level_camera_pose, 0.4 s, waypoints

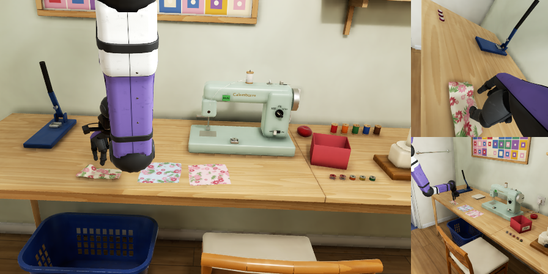R -335 556 1032, 6 100 -8, -63 10 77, 8, tips 20 34 122, 21 87 123, 5 29 74, -8 26 68, -18 29 65. Base. Camera 1366, 1 41 91, 100 -4 0
R416639508506600492437510577008t500500500i500500500m500500500r500500500l500500500 B500500500

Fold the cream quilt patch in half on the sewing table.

R417639505503600498414504550009r499500500l502500500
